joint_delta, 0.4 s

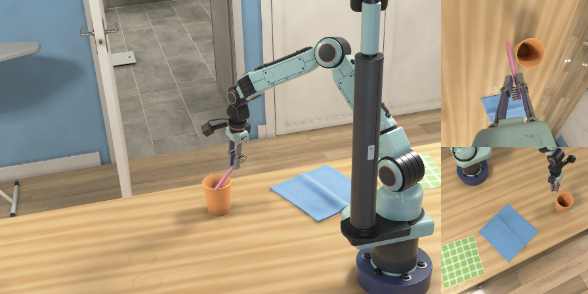R joints -22 37 30 93 26 41 89, 351 286 177, 14 10 -99, 88 44 17, 8. Camera -1066 574 993, 87 -16 -47, -21 -97 -7

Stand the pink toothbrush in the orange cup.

R289538332344670590292492
